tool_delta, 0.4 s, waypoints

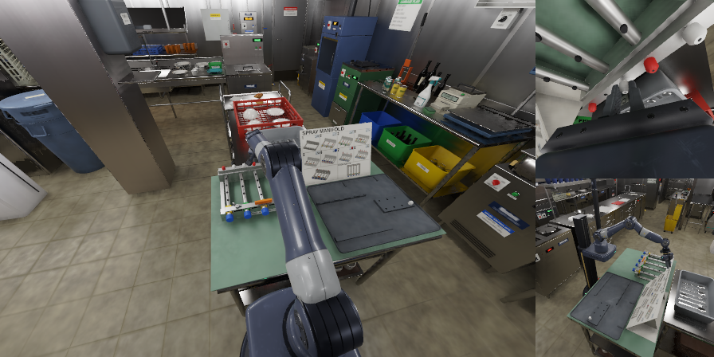R -23 609 777, 14 88 45, -96 0 30, 17. Base. Camera 722, 0 69 72, 100 0 0

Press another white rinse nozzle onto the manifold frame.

R506501510500500500483 B500500500
